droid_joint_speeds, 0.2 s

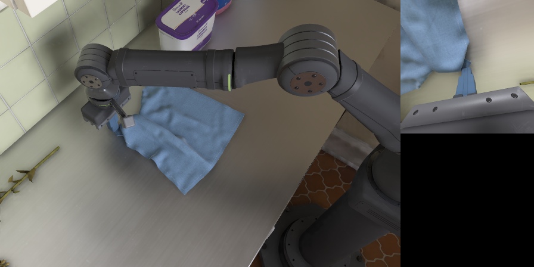R joints -29 63 35 0 81 -152, 683 359 14, 1 -1 -100, -1 100 -1, 0. Camera 258 660 812, 26 -44 -86, -82 -57 5

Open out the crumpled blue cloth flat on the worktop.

[0.00, 0.00, 0.00, 0.00, 0.00, 0.00, 1.00]
